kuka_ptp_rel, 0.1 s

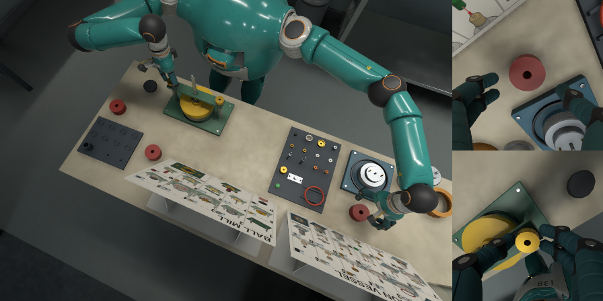R joints 100 57 -40 133 -71 110 45, 333 -123 144, 1 2 -100, -56 -83 -2, 29, tips 0 -24 146, 12 23 147, -12 23 147. L joints 92 94 -75 51 -75 88 -147, 480 660 66, 0 0 -100, -59 -81 0, 73, tips 0 45 145, 12 -45 146, -12 -45 146. Torso joints 404. Base. Camera 756 271 917, -31 -13 -94, -39 92 0

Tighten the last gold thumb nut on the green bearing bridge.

R: PTP_REL {A1 -0.68, A2 -0.45, A3 0.85, A4 -0.12, A5 -0.04, A6 0.65, A7 -6.59}
L: PTP_REL {A1 0.01, A2 0.01, A3 0.00, A4 0.05, A5 -0.01, A6 0.00, A7 0.04}
L: GRIP(73.6)
